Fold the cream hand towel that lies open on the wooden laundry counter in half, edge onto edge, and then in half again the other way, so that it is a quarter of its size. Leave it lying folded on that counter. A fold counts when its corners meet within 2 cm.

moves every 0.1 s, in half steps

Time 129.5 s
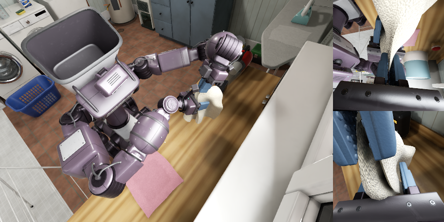C556 R525650361586538534538497408042e432643278 L519628359455586478538496408008e539642438

hold
hold
hold
hold
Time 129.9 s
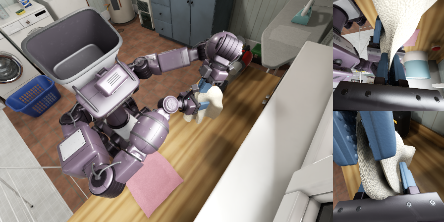C556 R525650361586538534538497408042e432643278 L519628359455586478538496408008e539642438

hold
R494490498
R487480494
R484466495
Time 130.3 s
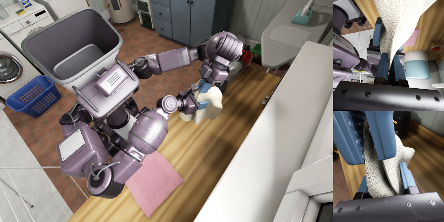C556 R524648361586538534538497408042e431642277 L519628359455586478538496408008e539642438

R485460496500500500496
R491460498
R497466500500500500496 L500500500503500500500
R502474501
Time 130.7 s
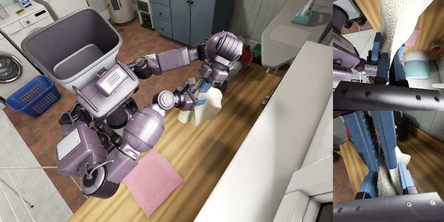C556 R522639360586538535538497408038e429637277 L519628359455587478538497408008e539642438

R502484501500500500496
R502494501
R500498500500500500496
R500500500
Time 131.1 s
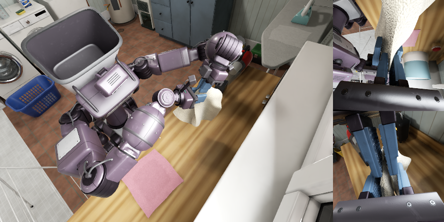C556 R522637360586538534538497408030e429635277 L519628359455587478538497408008e539642438

R500500500498500499496
hold
R500500500500500500496
hold
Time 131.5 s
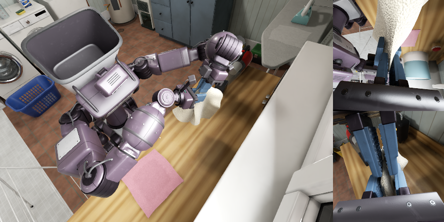C556 R522637360586538534538496408022e429635278 L519628359455587478538497408008e539642438

R500500500500500500496
hold
R499500502500500500496
hold
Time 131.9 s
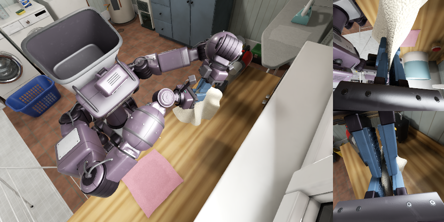C556 R522637360586538534538496408016e429635278 L519628359455587478538497408008e539642438

R499500502500498500496
hold
R499500502500500500496
hold
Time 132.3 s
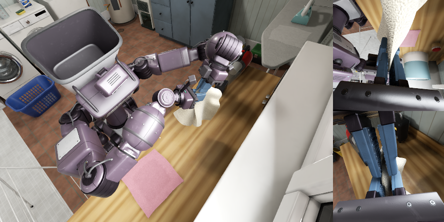C556 R522637360586538534538496408013e429635278 L519628359455587479538497408008e539642438

R499500502501498498496
hold
R499500502500498500505
hold
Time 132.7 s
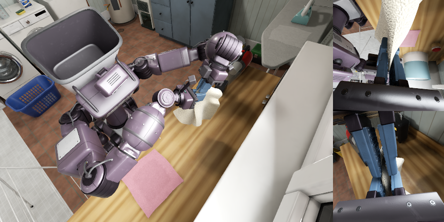C556 R522637360586538534538496408012e429635278 L519628359455587479539497408008e539642438

hold
hold
hold
hold
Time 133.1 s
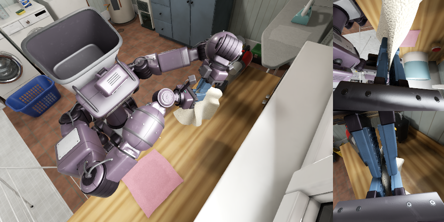C556 R522637360586538534538496408012e429635278 L519628360455587479539497408008e539642438

hold
hold
hold
hold
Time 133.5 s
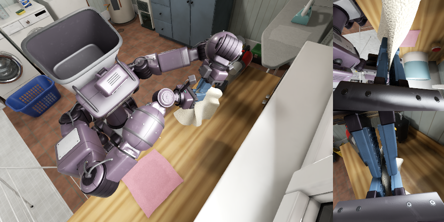C556 R522637360586538534538496408012e429635278 L519628360455587479539497408008e539642438

hold
hold
hold
hold
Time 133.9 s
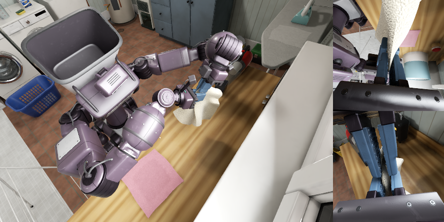C556 R522637360586538534538496408012e429635278 L519628360455587479539497408008e539642438

hold
hold
hold
hold
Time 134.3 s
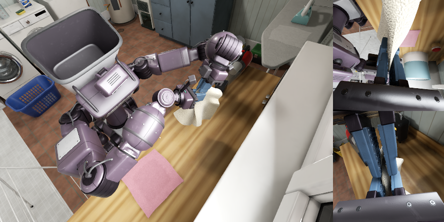C556 R522637360586538534538496408012e429635278 L519628360455587479539497408008e539642438

L501500498497500500532
hold
hold
hold
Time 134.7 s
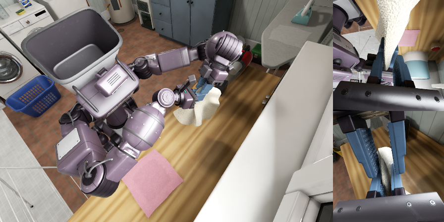C556 R522637360586538534539496408012e429635278 L519628359455586478539496408029e539642438

hold
hold
R500500497 L502498501
R490498487 L509484505
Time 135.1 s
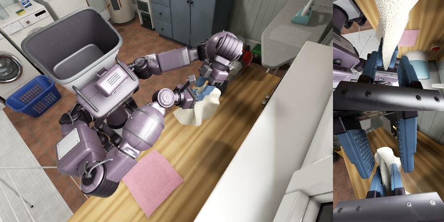C556 R522637360586538535539496408012e429635277 L520627359455586478539496408040e539642438

R477496474 L517466508e496476499
R469480468502500501500 L526454513e492462504
R467460471500500503500 L532450518499500504500e492468504
R467436477499498504500 L538460522495500516500
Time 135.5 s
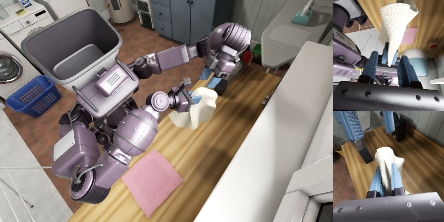C556 R516633354586538535539497408012e422633273 L525618362454586477539496408040e537636439

R469422478498496506500 L539474525491500528500
R472414478498496506500 L543484526488500534500
R469410481498498506500e470452502 L542486528488500534500
R468408482499498507500e472450506 L539484528488500534500
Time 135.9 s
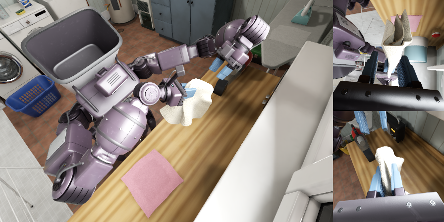C556 R510617350584542536541497409012e415623272 L533614367437573472539498408040e538639442

R466408481499496504500 L537484527488500534500
R468412480499496504500 L524486514488500534500
R470412479499496504500 L502488497488500534500
R468410482498496506500 L464488472487498533500
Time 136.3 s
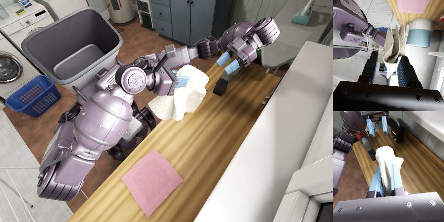C556 R503595345581546537543498410012e410614274 L539611371419548466539500408040e539643444

R466410481498498506500 L431490448485494532500e507544495
R468410480501498506500 L417494434485494532500e508566473
R470412479501496506500e511478521 L416494432485494532500e507582452
R472416481498496506500e529488525 L421494435485494532500e503590438
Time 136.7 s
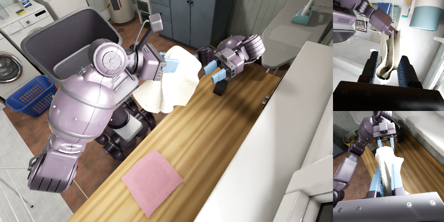C556 R495575340578550539545499411012e410607278 L522609358412524458543499410040e540656438

R474420482499498504500e523480529 L425494441485496532500e496590431
R474428485500498503500e519478528 L433492450486496527500e493570444
R476440489499498502500e516480525 L445492460488496521500e493544464
R487460494 L464496472493496515500e495526478
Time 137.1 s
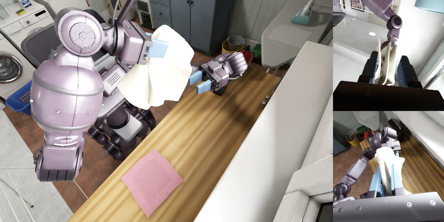C556 R490559337576552539546500411012e414603284 L508607347411502454546499411040e539671427

R492472494499500502500 L476500481497498510500e496516486
L487500490498500506500
R499496502
hold
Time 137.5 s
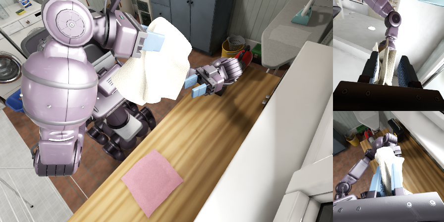C556 R489556336575553539546500411012e414601286 L505607344411496454546500411040e538673425

R500500500502498501500 L500500500
hold
hold
hold
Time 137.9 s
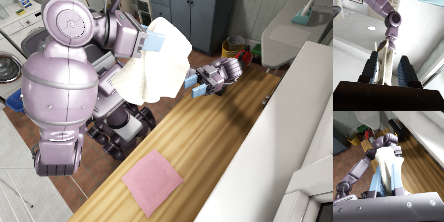C556 R489556336575553539546500411012e414601286 L505607344411496454546500411040e538673425

hold
hold
hold
hold
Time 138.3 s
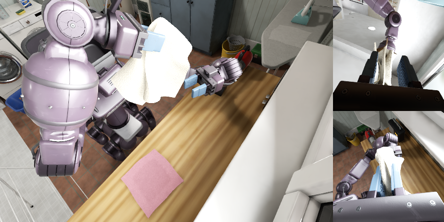C556 R489556336575553539546500411012e414601286 L505607344411496454546500411040e538673425

hold
hold
hold
hold
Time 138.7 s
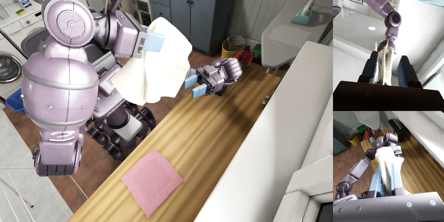C556 R489556336575553539546500411012e414601286 L505607344411496454546500411040e538673425

hold
hold
hold
hold
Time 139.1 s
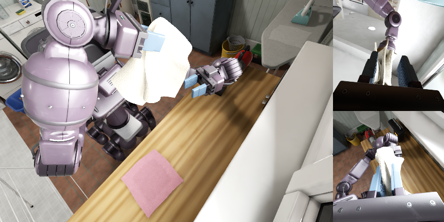C556 R489556336575553539546500411012e414601286 L505607344411496454546500411040e538673425

hold
hold
hold
L496494492496502502497
L491488483493506505500
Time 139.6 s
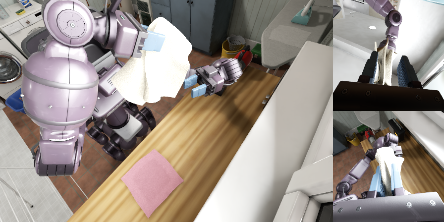C556 R489556336575553539546500411012e414601286 L504606343411495455545499411040e538673423

L487482474491510508500e488516445
L487480472489512511500e482524430
L487480472489510511495e481518437
L487480477490508510500
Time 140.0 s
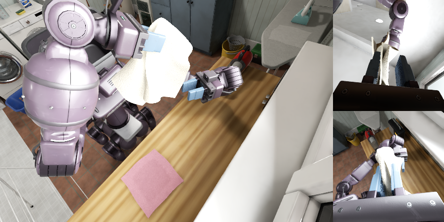C556 R489556336575553539546500411012e414601286 L501602337408485463538495408032e535677411

L491484485492506507495
L496492489495506503500e486508469
L498498493e489510479
hold
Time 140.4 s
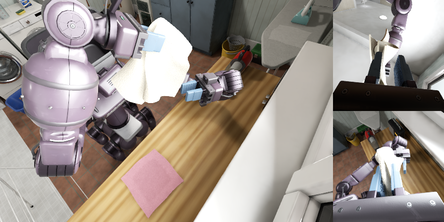C556 R489556336575553539546500411012e414601286 L500601335407481467535493406027e532678404

hold
hold
L500500500500500500497
L501502498500500500497
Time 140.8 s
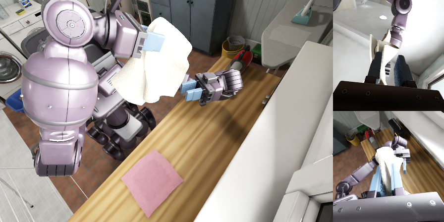C556 R489556336575553539546500411012e414601286 L500600335407481467535493407027e532678404

hold
hold
hold
hold
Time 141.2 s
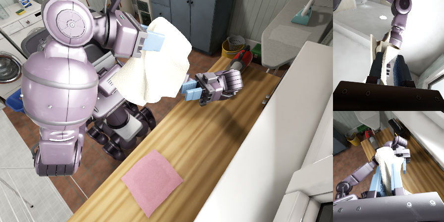C556 R489556336575553539546500411012e414601286 L500600335407481467535493407024e532678404

hold
hold
hold
hold
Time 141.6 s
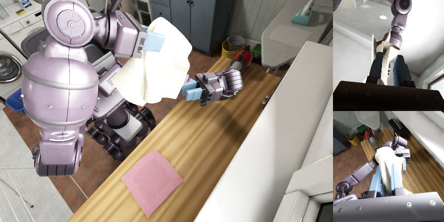C556 R489556336575553539546500411012e414601286 L500600335407481467535493407024e532678404

hold
hold
hold
hold
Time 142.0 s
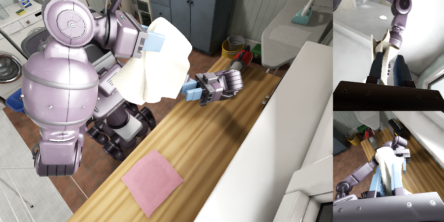C556 R489556336575553539546500411012e414601286 L500600335407481467535493407024e532678404

hold
hold
hold
hold
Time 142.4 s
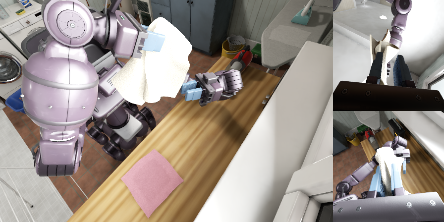C556 R489556336575553539546500411012e414601286 L500600335407481467535493407024e532678404

hold
hold
hold
hold
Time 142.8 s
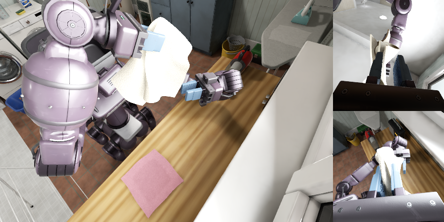C556 R489556336575553539546500411012e414601286 L500600335407481467535493407024e532678404

hold
hold
hold
hold
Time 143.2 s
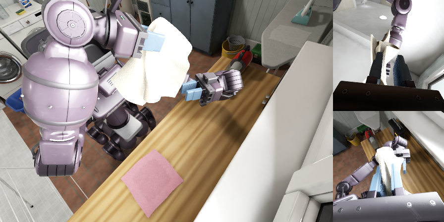C556 R489556336575553539546500411012e414601286 L500600335407481467535493407024e532678404

hold
L487496497
L472494493
L465492490
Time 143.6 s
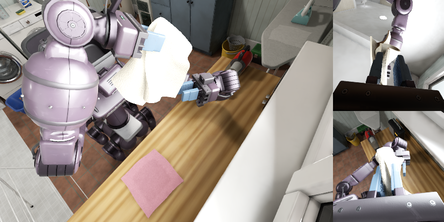C556 R489556336575553539546500411012e414601286 L496600334407482467535493407024e532678403

L465492490
L468494492
L472496493
L479496494
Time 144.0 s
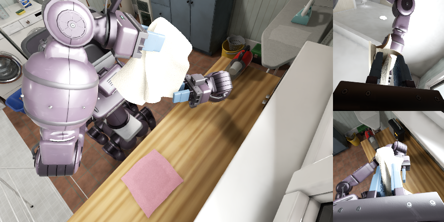C556 R489556336575553539546500411012e414601286 L490598332407482467535493407024e531677401

L487498494
L494498498
hold
L499500502499500502495
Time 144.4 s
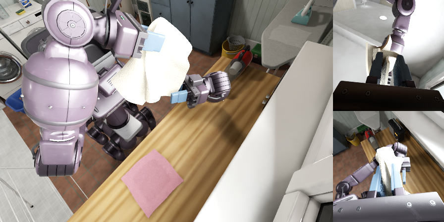C556 R489556336575553539546500411012e414601286 L488598332407481467535493407024e531677400

hold
L500500500500500500495
hold
L500500500500500500495
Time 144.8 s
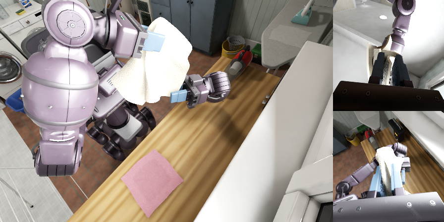C556 R489556336575553539546500411012e414601286 L488598332408481467535492407015e531677400

L500500500
L500500500500500500495
hold
L500500500500500500497
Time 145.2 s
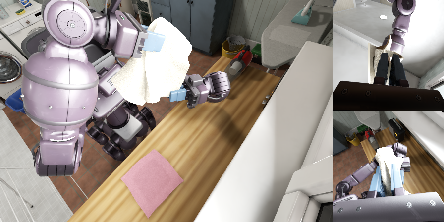C556 R489556336575553539546500411012e414601286 L488598332408481467535492407004e531677400

hold
L500500500500500500497
hold
hold
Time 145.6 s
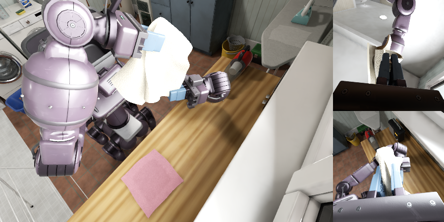C556 R489556336575553539546500411012e414601286 L488598332408481467535493407003e531677400

L500500500500500500504
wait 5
R502510501501500498500 L511496511504498495500
R502522504 L525494523509494489500
R503532505501502496500 L540492534512490484500
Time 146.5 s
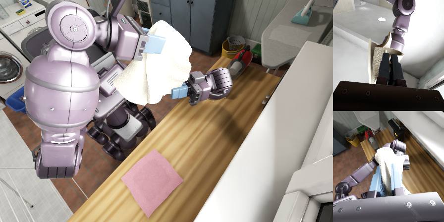C556 R489558336576552539546500411012e414603284 L491597334408486464537494407003e533675403

R503540505502502494500 L547490540513490480500
R502546507504502495500 L555488546516488477500
R504552508504502495500 L562488551517486475500
R505552509503502492500 L565486553518486474500
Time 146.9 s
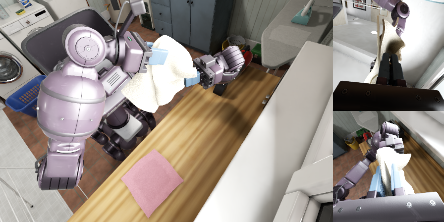C556 R490568338579548538544500410012e413610278 L503595344411505455545498410003e538664416

R505552509503504492500 L562484551518486474500
R509550512504504495500 L551484545520484475500
R515548517504502495500 L542484541520482478500
R520544520503502492500 L532480533520482478500
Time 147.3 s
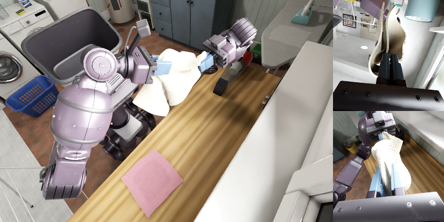C556 R492579341582543538542500409012e412617274 L514592355420528448555501416003e539651426

R524542521503502492500 L523480526520482478500
R525540523503502492500 L519478525520482478500
R526540525503504492500 L520478526522482479500
R525540527503504492500 L520478526522482479500
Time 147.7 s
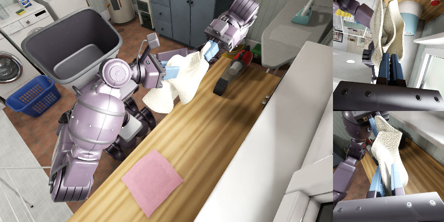C556 R497588346585536537540500408012e415622273 L519587361434550444566504425003e538639431

R526542525503502492500 L519476525519482479500e486438524
R526542525503502492500 L520476526519482479500e483436528
R526540525503504492500 L522476530519482479500e482440526
R524540524502504494500 L522478527519482479500e480440522
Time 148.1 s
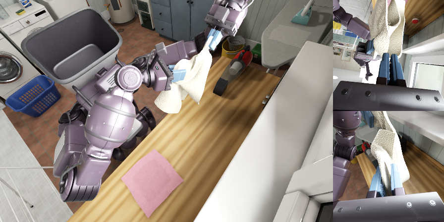C556 R503596352588530537539500408012e420627273 L523582366451568446576503435003e534626436

R523538523504502495500 L520478526518484481500e478444521
R518534519502502497500 L515478522515486484500e480454515
R514532514501502498500 L515480520510488487500e486462514
R512528507502502501500 L513484516506490492500e484470513
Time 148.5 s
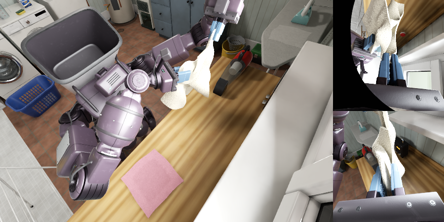C556 R507602357590523537538499408012e424631275 L527580371466581452583501444003e530616439

R509522505 L509482512501494496500e486476517
R502518501 L505482509497496498500e490486515
hold
hold
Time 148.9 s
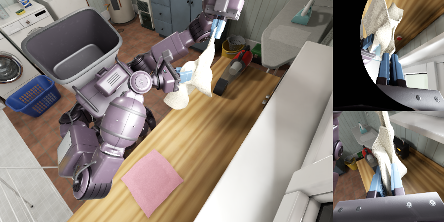C556 R508603358590521537538499408012e425632275 L527579372470584454584500446004e528612441

hold
hold
hold
hold
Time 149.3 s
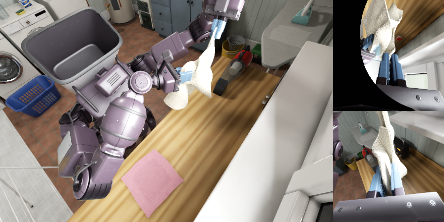C556 R508603358590521537538499408012e425632275 L528579372470584454584500446004e528612441

hold
hold
hold
L502486504
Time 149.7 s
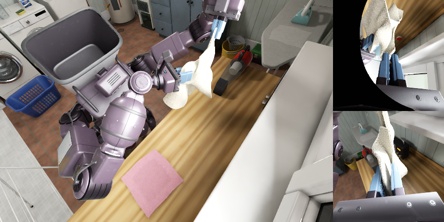C556 R508604358590521537538499408012e425632275 L528579372470584454584500446004e528613441

hold
hold
hold
hold
